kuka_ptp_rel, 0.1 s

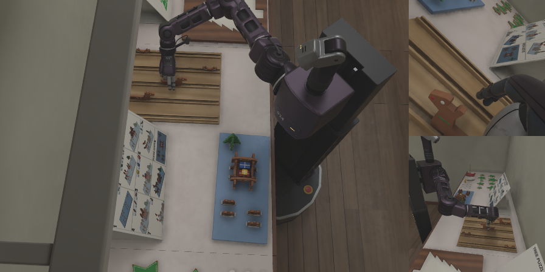R joints 109 110 -125 91 121 -64 -82, 277 -473 67, 0 0 -100, 61 79 0, 81, tips 12 -10 103, 20 90 104, 5 90 105, -8 33 56, -18 33 50. Torso joints 655. Base. Camera 668 256 1485, -22 -29 -93, -80 60 0

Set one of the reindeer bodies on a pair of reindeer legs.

GRIP(63.5)
SET_thumb({thumb_x 0.0, thumb_y 6.0, thumb_z 0.0})
SET_index({index_x 0.0, index_y -5.1, index_z 0.0})
SET_middle({middle_x 0.0, middle_y -3.9, middle_z 0.0})
